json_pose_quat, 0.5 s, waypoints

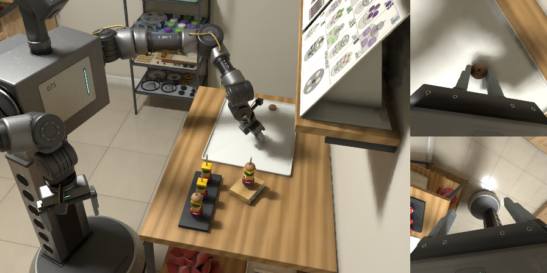R 403 -309 224, 0 0 -100, -57 -82 0, 110. L 619 489 33, 27 48 -84, 87 -49 0, 33. Base. Camera 1005 -741 1053, -35 69 -63, 88 48 3
{"right": {"position": [0.403, -0.309, 0.224], "rotation": [0.000, -0.954, 0.300, 0.001], "gripper": 0.110}, "left": {"position": [0.619, 0.489, 0.033], "rotation": [0.145, -0.827, -0.485, -0.246], "gripper": 0.033}, "base": [0.000, 0.000, 0.000]}

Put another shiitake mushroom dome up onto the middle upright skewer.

{"right": {"position": [0.402, -0.309, 0.224]}, "left": {"position": [0.589, 0.321, 0.128], "rotation": [0.104, -0.892, -0.350, -0.265], "gripper": 0.023}}
